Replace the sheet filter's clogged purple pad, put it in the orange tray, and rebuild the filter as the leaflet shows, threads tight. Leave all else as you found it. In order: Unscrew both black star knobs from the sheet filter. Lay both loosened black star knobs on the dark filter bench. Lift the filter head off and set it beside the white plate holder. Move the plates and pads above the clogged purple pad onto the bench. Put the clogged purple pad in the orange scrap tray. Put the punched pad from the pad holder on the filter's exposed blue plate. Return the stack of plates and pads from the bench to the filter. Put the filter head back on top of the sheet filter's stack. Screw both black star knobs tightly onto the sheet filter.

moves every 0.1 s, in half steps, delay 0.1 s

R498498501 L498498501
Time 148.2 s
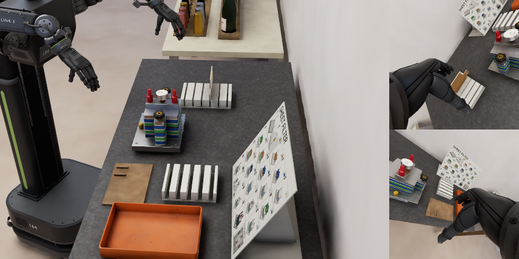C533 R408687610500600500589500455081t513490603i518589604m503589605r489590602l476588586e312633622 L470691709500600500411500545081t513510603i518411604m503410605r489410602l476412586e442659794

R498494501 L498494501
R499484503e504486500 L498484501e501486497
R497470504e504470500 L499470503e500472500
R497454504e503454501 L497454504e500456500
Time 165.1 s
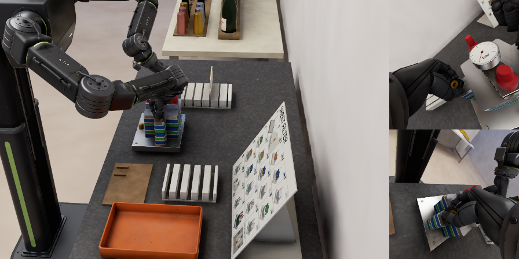C533 R464726625500600501447499585014t527529602i521555605m503556606r491535547l481535543e426669557 L467727666500600499400500499023t517479604i520443605m504442605r491464547l481465543e449655737

Rt491523490i497485495m501485493 Lt498470487
R500500500497504499500t496509497i499494498m501494498 Li497517494
R500500500497508499500t500501500i500501500m500499500
R500500500498510501500t500499500m501501500
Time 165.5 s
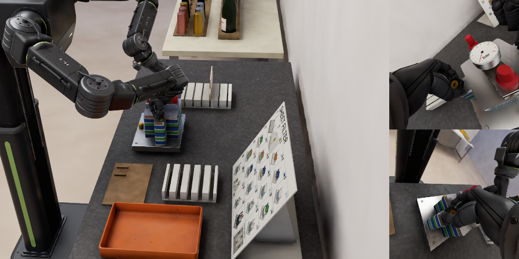C533 R464726625500600501447499585016t528528603i522556605m502557606r491536547l481535543e426669557 L467727666500600500400500498023t517479604i520443605m504442605r491464547l481465543e449655737

R498500501500514500500t499499500i499501500m500501500 L497498504502500499500
R498502501500542500500t498499500i499501500m500501500 Lt497470488
R498502501499574498500t497495500i499504499m500504499r500499501l500500501
R496500500500600500500t493486501i499510499m501510499r500498503l500500502e451490444
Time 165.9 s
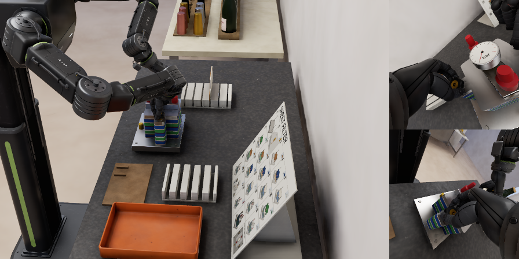C533 R464727625500600500461500592022t528525603i521559606m502559606r491536547l481535543e425669555 L468727666500600500400500498023t517479604i520443605m504442605r491464547l481465543e449655737

R496498500500610500500t490481501i499514499m502512499r500499505l500499503 Lt496470487
R496496502502614499500t487487501i499510500m502507500r500499504l501498505
R495498503502614499500t491495501i499502500l501499503
R496498505502612499500r500500502l500501502
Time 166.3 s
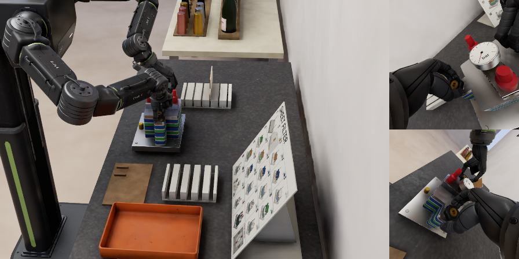C533 R464727625500600499524501597051t516508604i520572605m504570605r491534551l482533547e417667547 L467727666500600500400500498024t515479604i520444605m505442605r491464547l481465543e449655737

R496496505502612499500t498501500r500500502l500500501
R498496505501614497500t499501500l501499502
R500496504501616497500r500500502l501499502
R500496504500616496500m501500500r500500502
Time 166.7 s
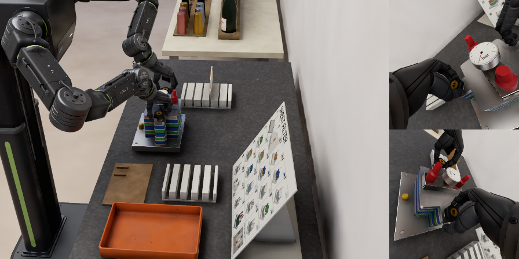C533 R463727625498600499578502563048t513509604i520570605m505570605r492534554l482533549e412671544 L467727666500600500400500498024t514479604i520444605m505442605r491464547l481465543e449655737

R500496504500614496500e523554549
R499496503500584496500 Lt497470487i498516494m500519491
hold
R496498502497518499500
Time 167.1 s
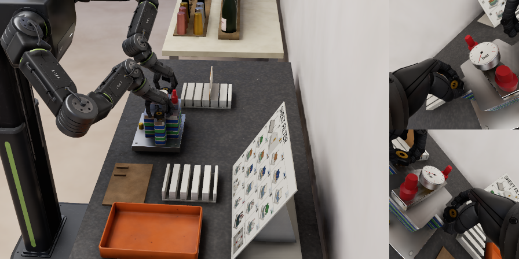C533 R464727625500600501600500510048t513509604i520570605m506570605r492534555l482533550e414679551 L467727666500600500400500498024t514479604i520444605m505442605r491464547l481465543e449655737

hold
hold
hold
Rt500505500i500495500m500495500
hold
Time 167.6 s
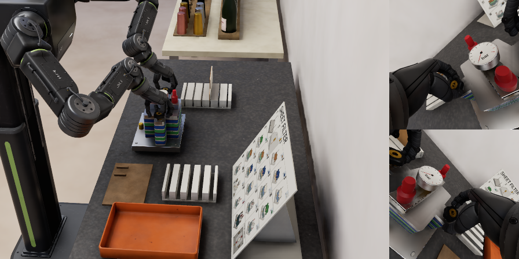C533 R464727625500600500600500505048t513509604i520570605m506570605r492534555l482533550e415681552 L467727666500600500400500498024t512479604i521445605m506441605r491464547l481465543e449655737

Ri500495500m500495500
Rt499504500i500495500m500495500
Rt499504500i500495500m500495500
Rt500504500m500495500
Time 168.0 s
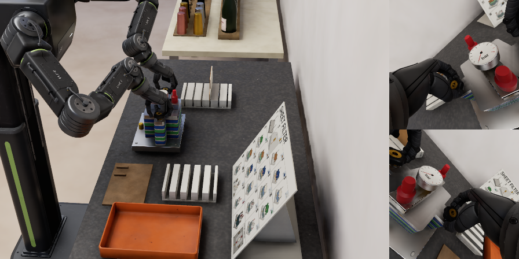C533 R464727625500600500600500505037t513514604i520564605m506564605r492534555l482533550e415681552 L467727666500600500400500498024t512479604i521445605m506441605r491464547l481465543e449655737

Rt500504500i500496500m500495500
Rt500504500i500496501m500500499
Rt500504500i500501500
Rt501511498i499496499m499493498r500500499l500500499
